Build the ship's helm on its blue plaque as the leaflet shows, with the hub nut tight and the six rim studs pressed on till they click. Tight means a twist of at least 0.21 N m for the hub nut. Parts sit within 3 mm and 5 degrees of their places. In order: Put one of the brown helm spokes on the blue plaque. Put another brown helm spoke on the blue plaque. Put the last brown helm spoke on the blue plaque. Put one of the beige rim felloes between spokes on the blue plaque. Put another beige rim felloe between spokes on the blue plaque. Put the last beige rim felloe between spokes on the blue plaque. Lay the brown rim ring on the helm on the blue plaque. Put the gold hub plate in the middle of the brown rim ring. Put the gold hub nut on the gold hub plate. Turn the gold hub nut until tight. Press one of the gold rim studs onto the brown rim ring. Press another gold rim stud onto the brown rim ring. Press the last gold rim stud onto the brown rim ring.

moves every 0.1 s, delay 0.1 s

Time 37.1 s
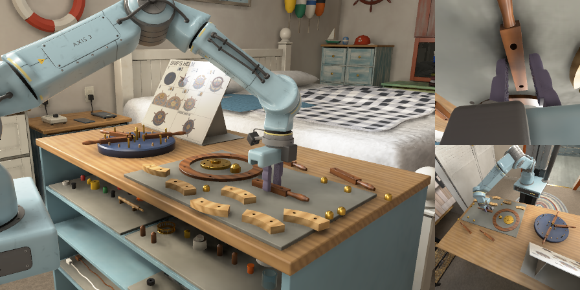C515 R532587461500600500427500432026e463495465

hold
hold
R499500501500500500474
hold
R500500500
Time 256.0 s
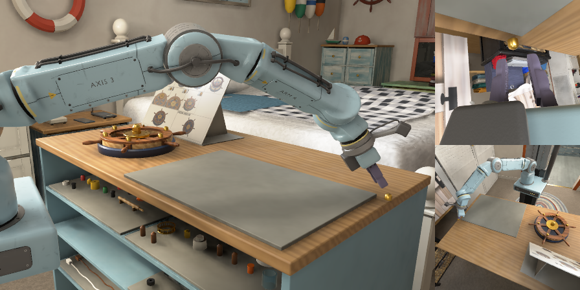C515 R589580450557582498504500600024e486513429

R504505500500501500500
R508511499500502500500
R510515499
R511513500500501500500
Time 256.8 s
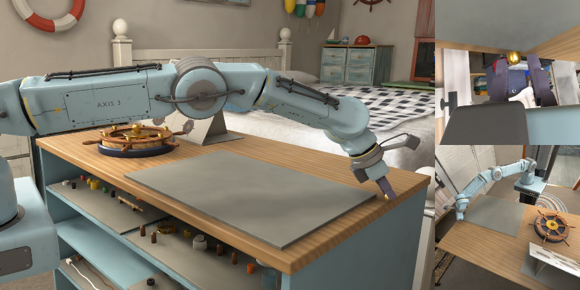C515 R595587449557582496506500600024e489527430

R500500500
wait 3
R501500500
hold
hold
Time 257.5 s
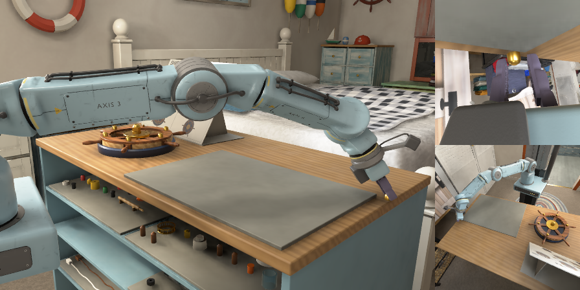C515 R595587449557582496506500600024e489528430

hold
R500500500500500500476
hold
hold
hold
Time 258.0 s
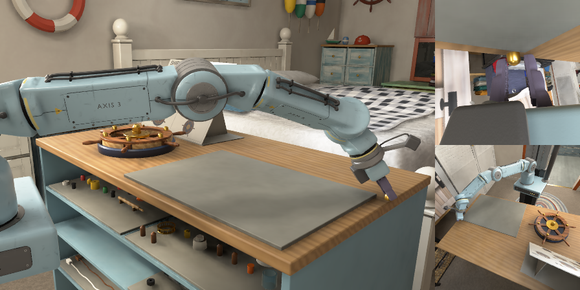C515 R595587449557582496506500600016e489528430

hold
hold
R500495500
R499488500
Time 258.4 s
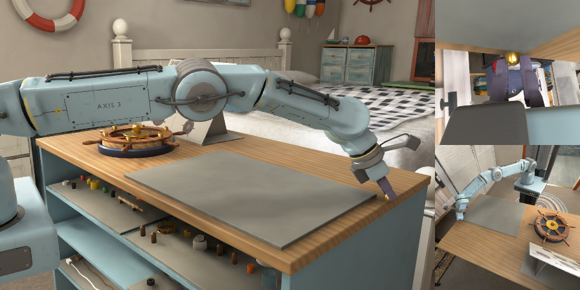C515 R595587449557582496506500600015e489528430

R495481504
R487477511
R477476520
R467477527
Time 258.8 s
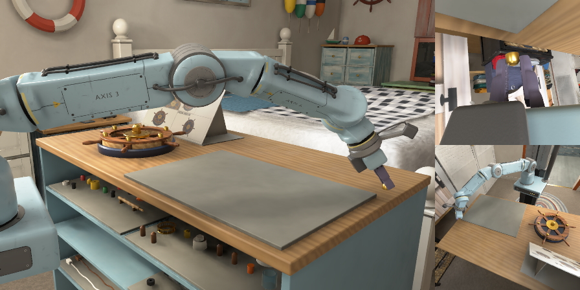C515 R592580452557582496506500600015e487519431

R460480532
R455482536
R453486539e469461531
R451488541
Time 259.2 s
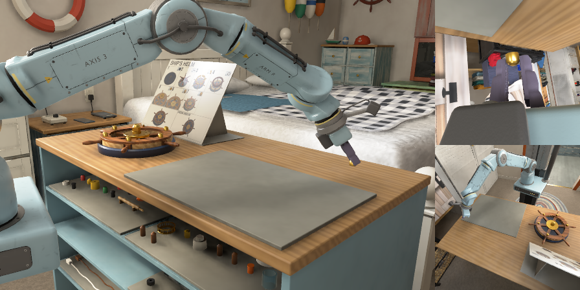C515 R576571465558582497506500600015e477497439

R451490541
R451492540
R451495541
R450496542
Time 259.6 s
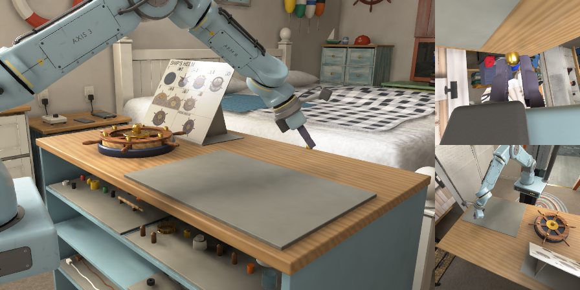C515 R554567483557582497506500600015e463484453

R451497540
R451497541
R450498542
R451500541
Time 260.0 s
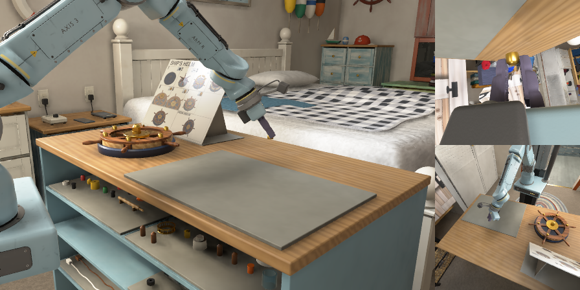C515 R533565502557582497506500600015e448478466

R451501540
R450500541
R449499542e465501524
R450500541e466503523
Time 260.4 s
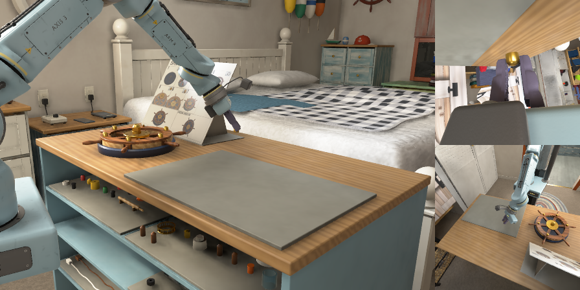C515 R514565517557582497506500600015e434476476

R450500541e469505520
R451500540e472507519
R451501541e473509518
R450501542e473511518
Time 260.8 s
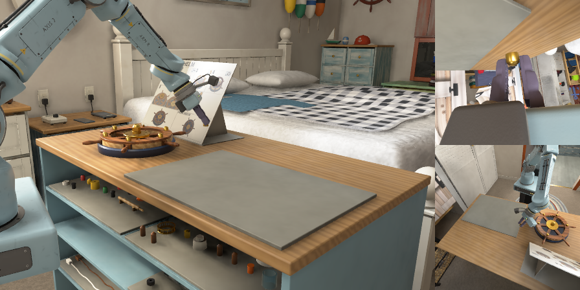C515 R490565538557582496506500600015e421478486

R450500541500499499500e474513518
R451500540e475516518
R451501540
R451502541
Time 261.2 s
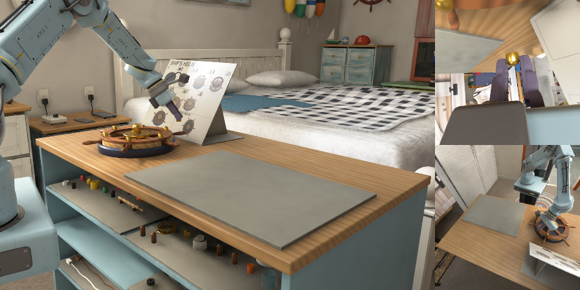C515 R470565554557582497506500600015e409484494

R453503539
R458506535
R464508530
R471510524
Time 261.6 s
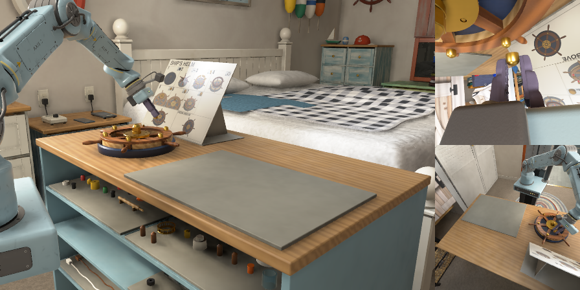C515 R448566574557582497506500600015e399495502

R479511516
R488510509
R495508505
hold
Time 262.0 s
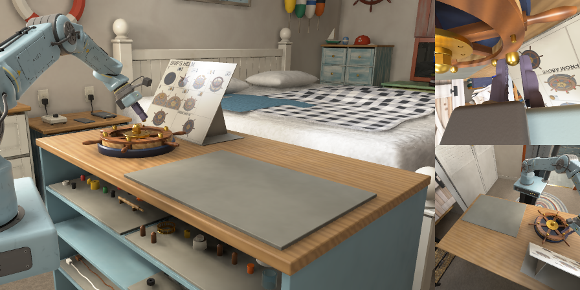C515 R438571581557582497506500600015e395505507

hold
hold
hold
R500501501
R500502501
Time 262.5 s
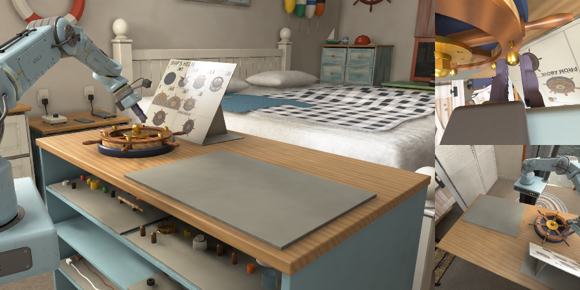C515 R438572582557582497505500600015e395506507

R500504501
R500505500
R500505500
R500505500
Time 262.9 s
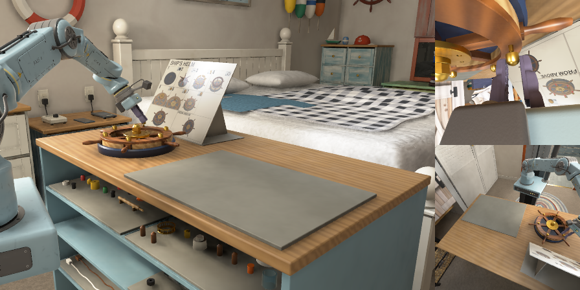C515 R438573582557582497505500600015e395507508

R500505500
R500505500
R500504500
R500504500
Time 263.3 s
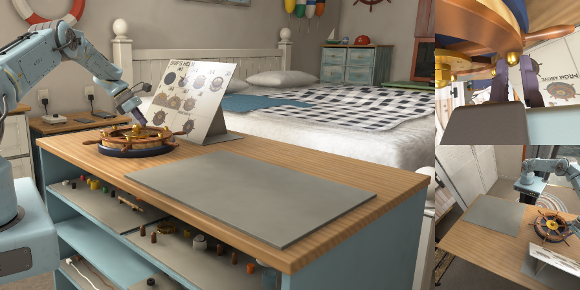C515 R438575582557582497506500600015e395508508

R500505500
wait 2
R500502500
R500500500
R500499500
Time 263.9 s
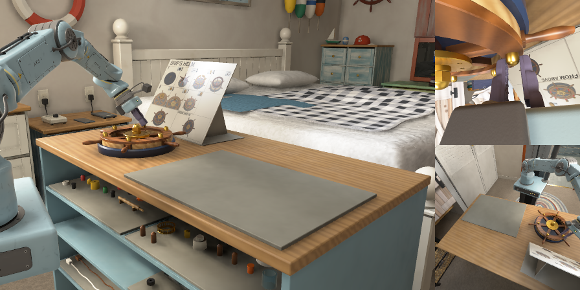C515 R438576582557582497506500600015e395508508

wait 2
R500498500500500500540
R500498500500500500540
R500499500500500500540
R499500500500500500540
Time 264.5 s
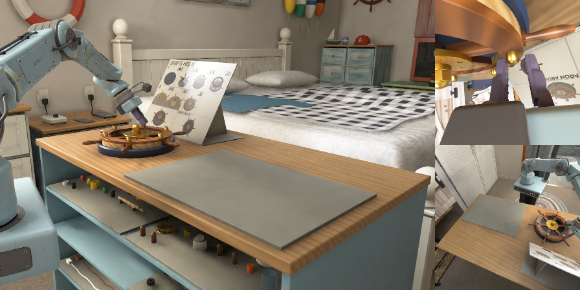C515 R438575582557582497506500600027e395508508

R499500500500500500531
hold
hold
hold
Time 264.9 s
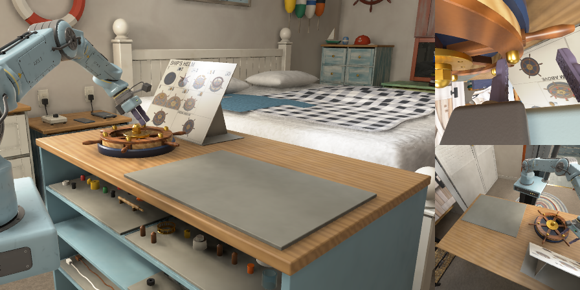C515 R438575582557582497506500600062e395508508

hold
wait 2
R501500499
R501496499
R500487499
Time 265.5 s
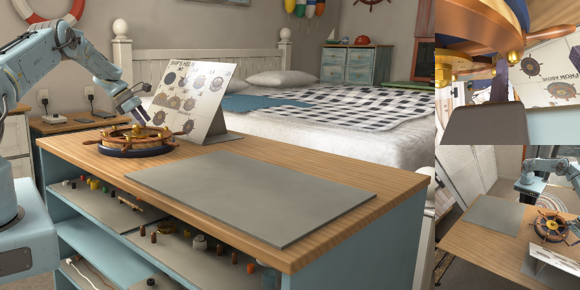C515 R438575582557582497506500600072e395508508

R499477499
R499469498
R498464493
R496460483
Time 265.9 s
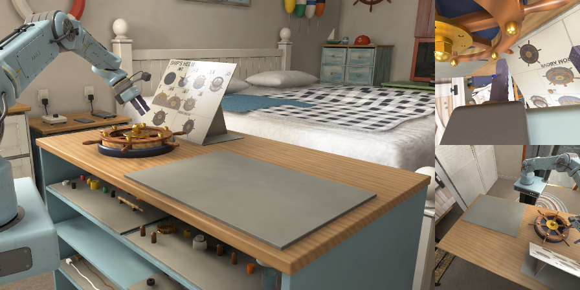C515 R437564581557582497506500600072e395503506

R494462474
R492465467
R492473467
R493478471
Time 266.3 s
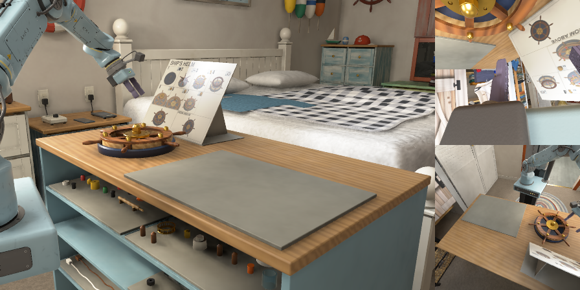C515 R434548569557582497505500600072e392485496

R495486478
R497491485
R498495491
hold
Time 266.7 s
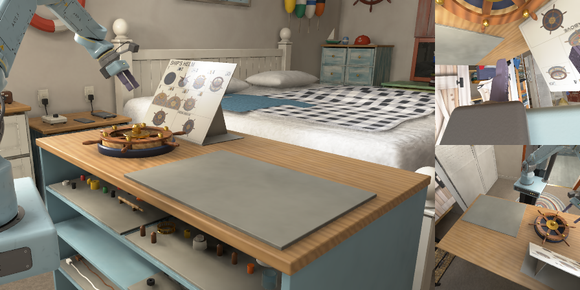C515 R432543560557582497506500600072e390473488

hold
hold
hold
hold
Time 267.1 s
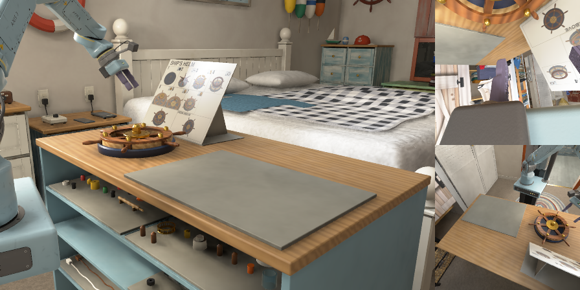C515 R432542560557582497506500600072e389473487

hold
hold
hold
hold
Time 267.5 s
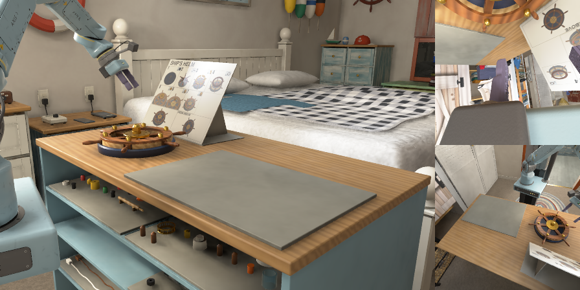C515 R432543560557582497506500600072e389473487

done
